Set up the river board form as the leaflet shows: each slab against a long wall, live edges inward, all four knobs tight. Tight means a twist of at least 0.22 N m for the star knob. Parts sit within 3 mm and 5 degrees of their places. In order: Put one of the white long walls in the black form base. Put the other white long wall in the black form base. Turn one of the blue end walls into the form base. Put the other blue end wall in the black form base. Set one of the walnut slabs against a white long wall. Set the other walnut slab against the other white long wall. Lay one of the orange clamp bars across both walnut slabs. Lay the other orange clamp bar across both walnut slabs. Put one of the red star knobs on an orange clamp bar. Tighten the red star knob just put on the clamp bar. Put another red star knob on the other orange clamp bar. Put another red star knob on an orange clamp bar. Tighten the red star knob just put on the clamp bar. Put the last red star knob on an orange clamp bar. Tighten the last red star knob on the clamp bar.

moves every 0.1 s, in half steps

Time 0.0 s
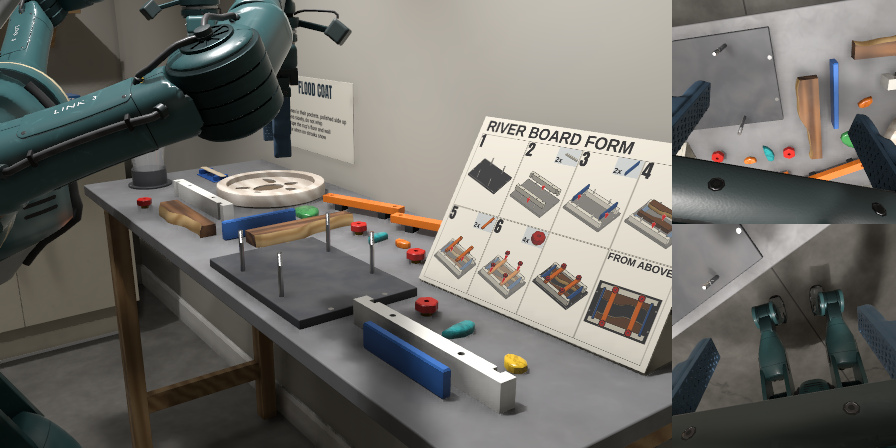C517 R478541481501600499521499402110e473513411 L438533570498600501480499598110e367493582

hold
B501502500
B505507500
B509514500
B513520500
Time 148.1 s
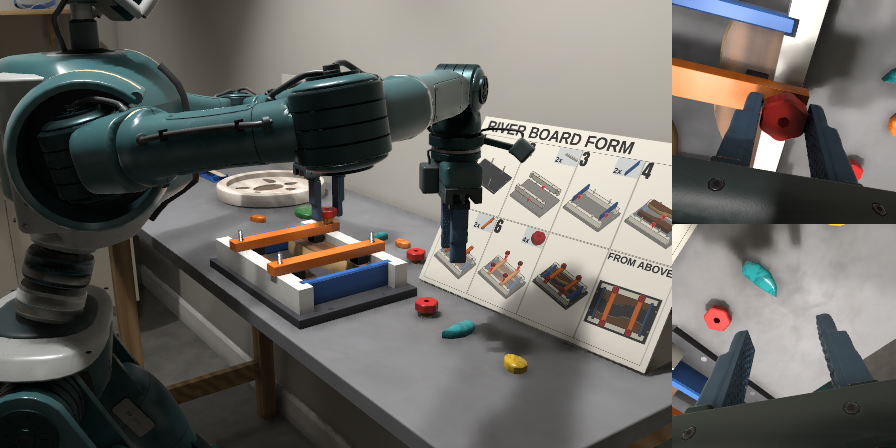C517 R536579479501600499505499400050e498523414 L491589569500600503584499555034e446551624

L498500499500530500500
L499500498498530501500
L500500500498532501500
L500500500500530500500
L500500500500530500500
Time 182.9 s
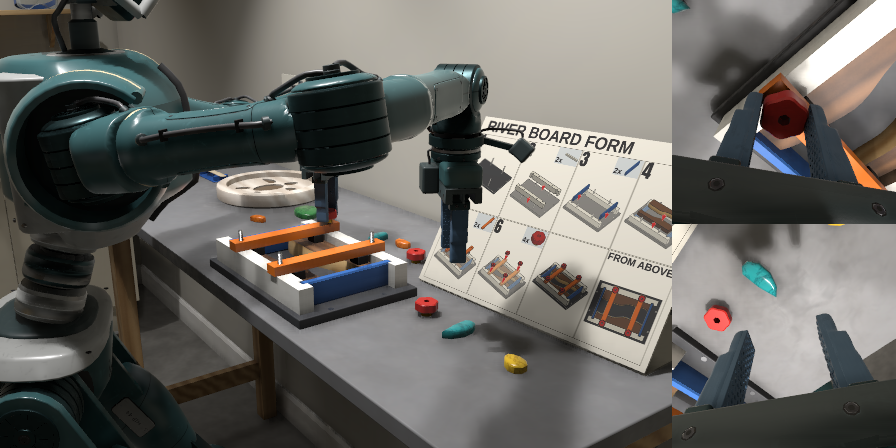C517 R536579479501600499505499400050e498523414 L493590566502600499463499407034e445555623

hold
hold
hold
hold
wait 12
L500500500500486500500
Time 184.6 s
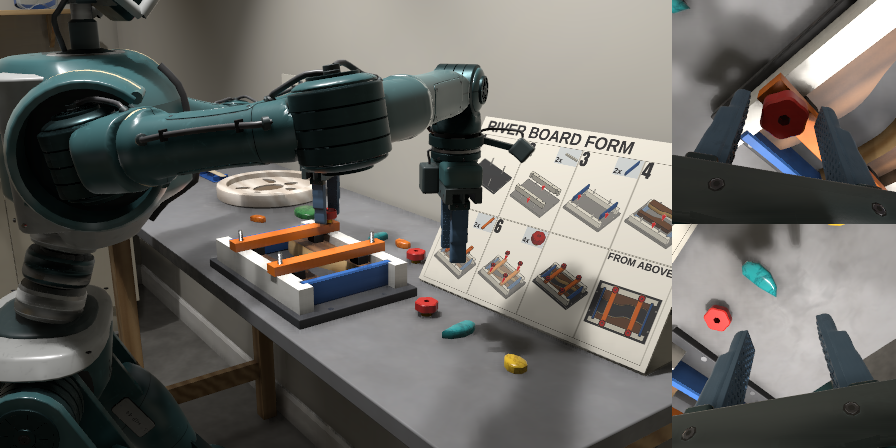C517 R536579479501600499505499400050e498523414 L493590566502600499464499407052e445555623

L500500500500462500500
L500500500500444500500
L500500500500440500500
L500500500500440500500
L500500500500440500500
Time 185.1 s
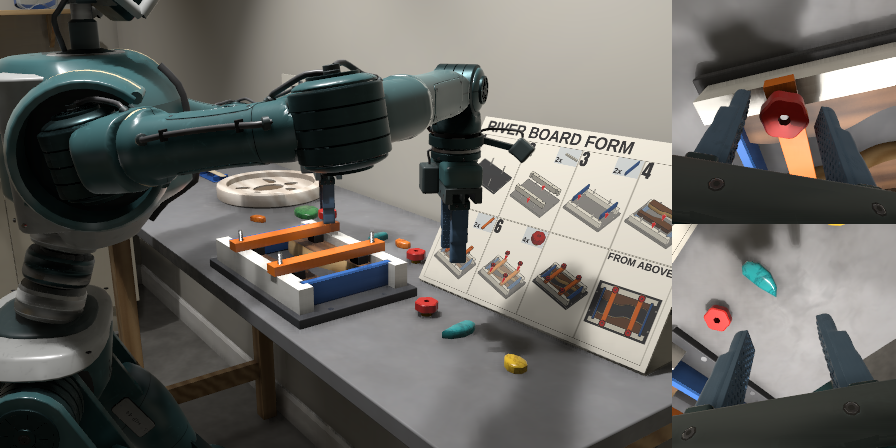C517 R536579479501600499505499400050e498523414 L493590567502600500516499401052e445557623

L500500500500440500500
L500500500500438500500
L500500500502438499500
L500500500502440499500
L500500500500440500500
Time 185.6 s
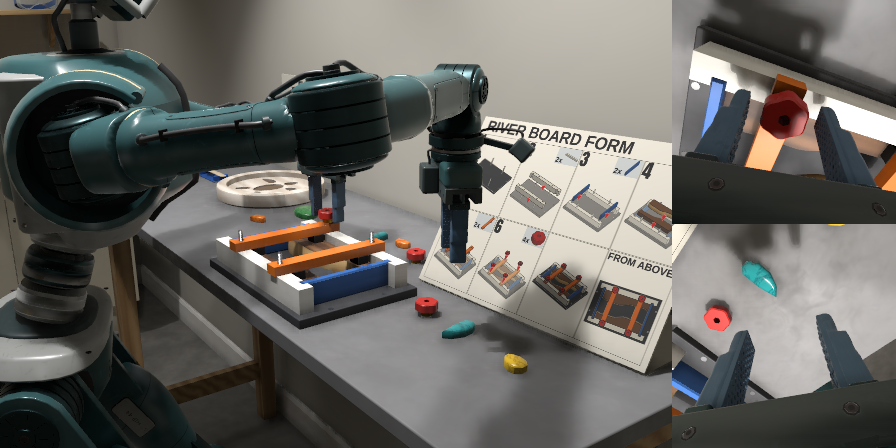C517 R536579479501600499505499400050e498523414 L493590568502600502568500426052e446558622

L502500499500440500500
L500500500500440500500
L500500500500440500500
L501500502500440500500
L500500500500440500500
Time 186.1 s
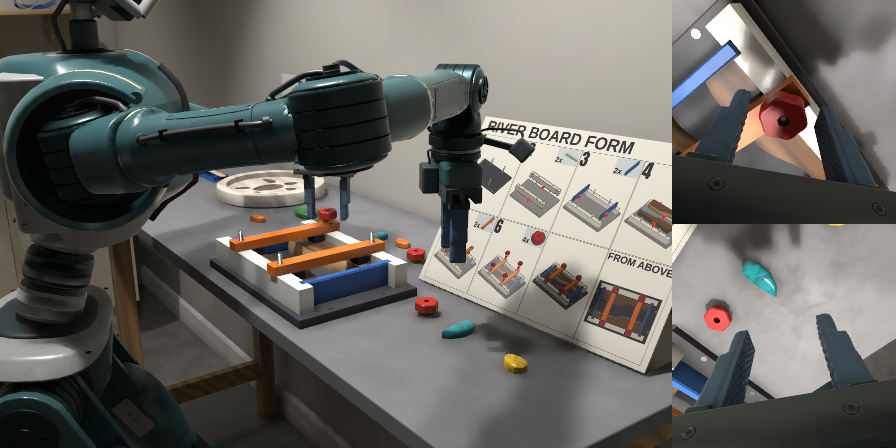C517 R536579479501600499505499400050e498523414 L493590569501600503597500475052e446560621

L498500501500438500500
L498500501500438500500
L500500500500440500500
L499500498500440500500
L499500498500440500500
